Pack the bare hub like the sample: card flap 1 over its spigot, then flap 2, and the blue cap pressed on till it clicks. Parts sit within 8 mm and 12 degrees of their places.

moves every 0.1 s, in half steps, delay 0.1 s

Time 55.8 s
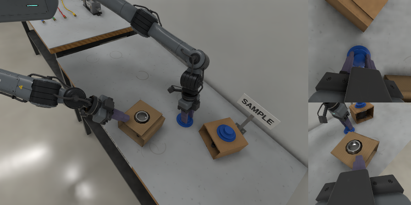C551 R495652350582557505506500400000e362612359 L562671367519597483432500427035e502598436

Le506476497
Le504478499
hold
Le504480499
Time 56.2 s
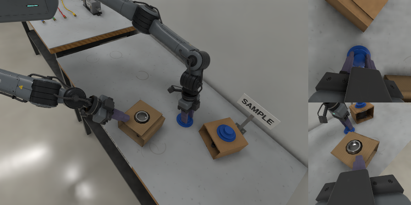C551 R495652350582557505506500400000e362612359 L562671367519597483432500427035e503594436

hold
Le504480499
Le504476499
L499498501
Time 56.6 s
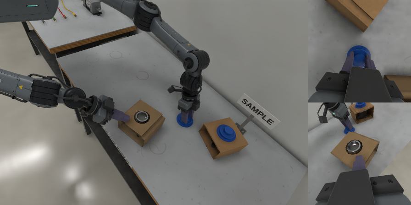C551 R495652350582557505506500400000e362612359 L562671367519597483432500427035e504590435

L499486504
L497468503e508478511
L490442496500502500500e510466513
L476426487500506500500
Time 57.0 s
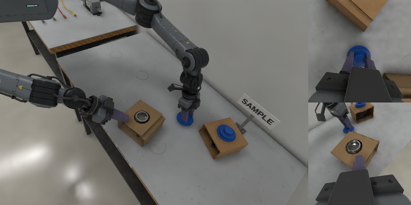C551 R495652350582557505506500400000e362612359 L561667367519597483432500427035e505586437

L455422483501510501500
L434428476501514501500
L418442469500516500500
L409460463500518500500e503476506
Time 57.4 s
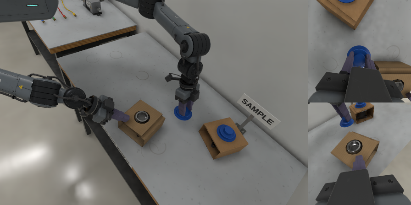C551 R495652350582557505506500400000e362612359 L552651363517597482427500432035e508579441

Re501502501 L408478465499516501500e500470497
L412490469500516503500e497476494
L419498473501514501500e497486492
L432500477500510500500e496486490
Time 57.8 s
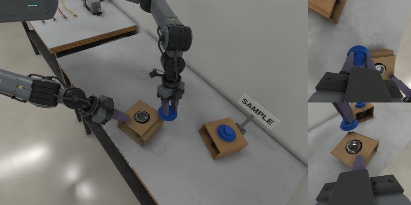C551 R495652350582557505506500400000e362612359 L533645356515597479419500441035e508574442

L453502484500508500500e497490494
L472502492e499498496
Le499500496
hold
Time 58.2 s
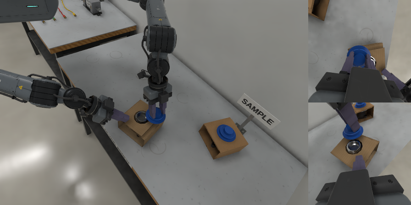C551 R495652350582557505506500400000e362612359 L522645352514597478416500446035e507572440

L500502500
hold
hold
hold
L492500500
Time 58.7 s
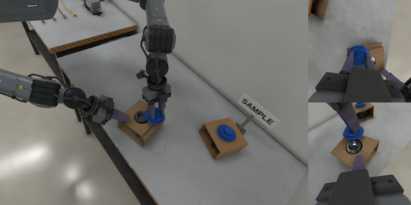C551 R495652350582557505506500400000e362612359 L521645352514597478416500446035e507572440

L482502501
L469504503
L458506503e501496504
L456506501501502501500e499484499
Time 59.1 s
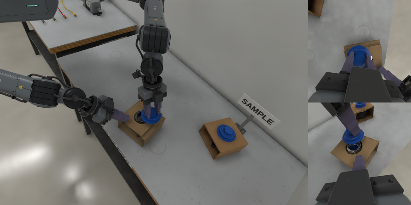C551 R495652350582557505506500400000e362612359 L516646352514597478416500446035e507572440

L462506501
L476506501
L489510503
L496506501499500501500
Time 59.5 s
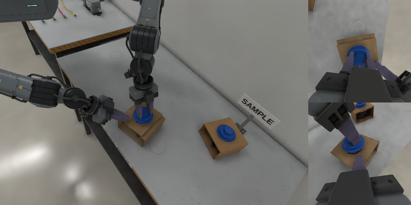C551 R495652350582557505506500400000e362612359 L509647353513597479415500447035e507571440

hold
L500500500
hold
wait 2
L496502501
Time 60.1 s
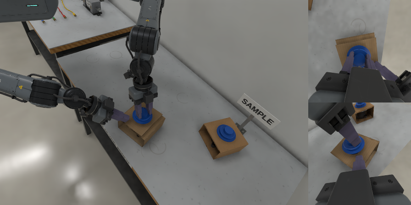C551 R495652350582557505506500400000e362612359 L509648353513597478415499447035e507571440

L494506503
L494508503
L497510500
L500510500
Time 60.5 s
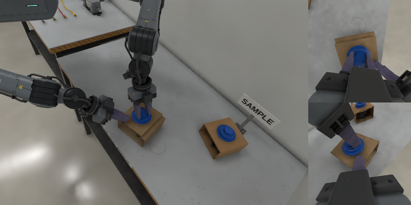C551 R495652350582557505506500400000e362612359 L508649353513597478415499447035e507572440

L499510501
L499510501500500500500
hold
hold
hold
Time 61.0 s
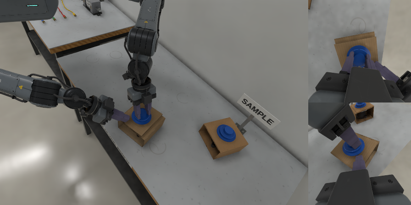C551 R495652350582557505506500400000e362612359 L508649353514597478415500447035e507572440

L499510501
hold
L497504503
hold
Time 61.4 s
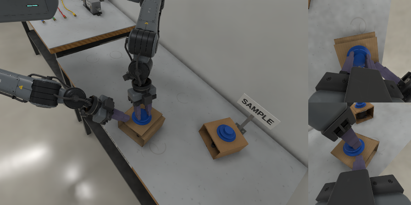C551 R495652350582557505506500400000e362612359 L509650353513597478415500447035e507572440

L497502503
L496506501
L494512500
L497514500
L497514500
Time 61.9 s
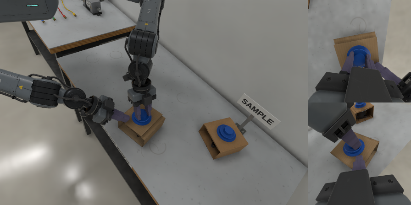C551 R496652350582557505506500400000e362612359 L509651353514597478415500447035e507573440

L497518500
L497522500
L496522499
hold
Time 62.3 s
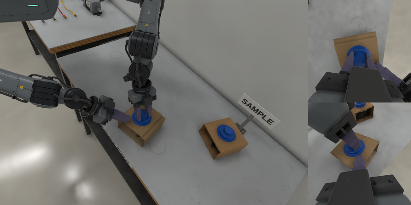C551 R496653350582557505506500400000e363612359 L509652353513597479415500447035e507573440

hold
L497516500
L496510501
L496504501
L494500500
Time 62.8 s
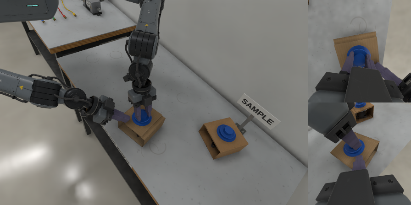C551 R496653350582557505506500400000e363612359 L509652353513597479415500447035e507573440

hold
hold
hold
L499500501500500500500
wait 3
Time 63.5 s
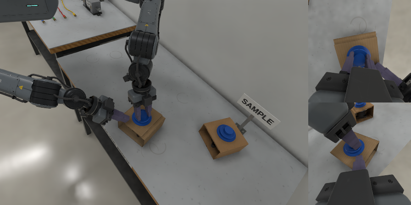C551 R495653350582557505506500400000e363612359 L509652353513597478415500447035e507573440

hold
hold
hold
hold
L499500501500500500525
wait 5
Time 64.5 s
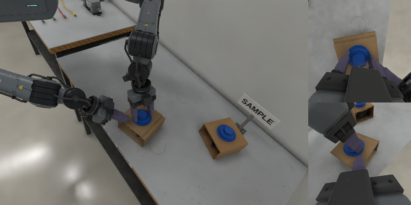C551 R495653350582557505506500400000e363612359 L508652353513597479415500447060e507573440

R499498501 L501498501
R492486500 L500488500
R484474499 L499472501500500500534
R472462497 L504454510e504478516
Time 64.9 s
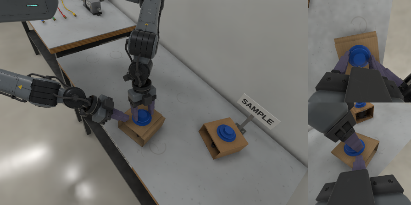C551 R495651351582557505506500400000e362612358 L509651353513597479415500447060e507573440

R459456499500500500540 L514442525e507460530
R445452499500500500540 L524440541e507444541
R436452499500500500540 L531444551e507446552
R436452496500500500540 L531452548e504452552
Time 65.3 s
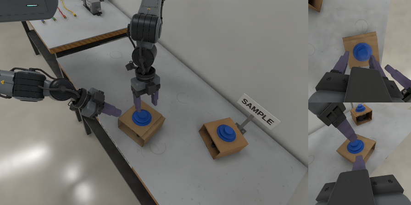C551 R486642350582557505506500400000e353613352 L511639358514597478415500447070e508564446

R446458494500498500540 L525460540e501462541
R465468496500498500540 L517472525e500476528
R479482499501500501540 L510484516e500488517
R490492499501500501540 L506492508e499490507
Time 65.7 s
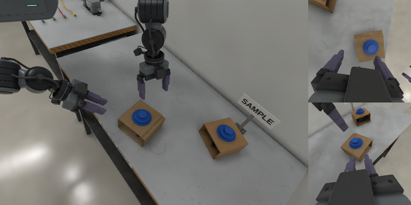C551 R474633349582557505506500400038e343612347 L517630367513597478415500447094e509556455

R497496500500500500540 Le500498503
R500500500500500500528
hold
hold
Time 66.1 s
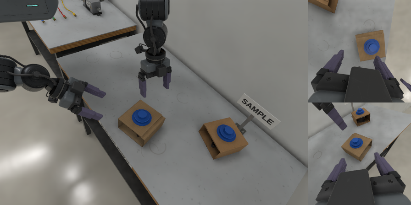C551 R473632349582557505506500400094e342612347 L518629368513597479415500447094e509556456

hold
hold
hold
hold
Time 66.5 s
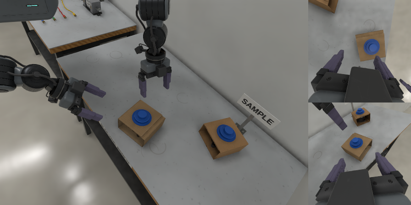C551 R473632349582557505506500400094e342612347 L518629368513597479415500447094e509556456

hold
hold
hold
hold
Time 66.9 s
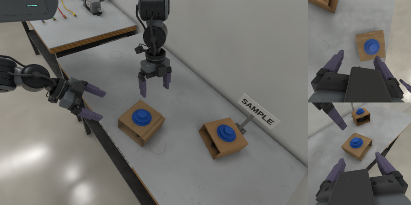C551 R473632349582557505506500400094e342612347 L518629368513597479415500447094e509556456

done
